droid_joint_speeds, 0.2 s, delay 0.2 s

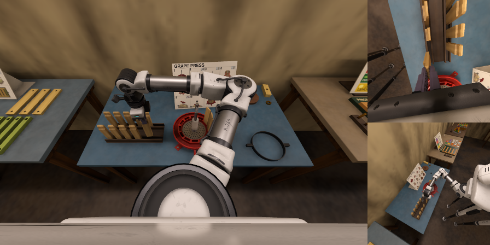R joints 34 93 -87 122 -86 91 -9, 607 189 971, 0 1 -100, 99 12 1, 7. Torso joints 685. Base. Head 0 54. Camera 243 1 1466, 58 0 -81, 0 -100 0

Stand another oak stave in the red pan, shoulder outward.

[0.84, -0.09, 0.11, 0.36, 0.02, 0.13, -1.36, 1.00, 0.004, 0.000, 0.000, 0.00, 0.00, 0.00]
